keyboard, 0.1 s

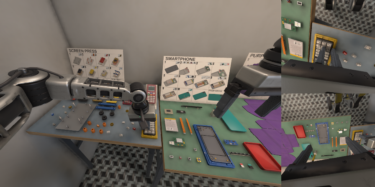R 269 192 171, 0 100 0, -100 0 -3, 110. L 24 404 266, 18 98 -2, -98 18 11, 19. Base. Camera 441, 0 60 80, 100 0 0

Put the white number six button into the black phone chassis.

L> r1
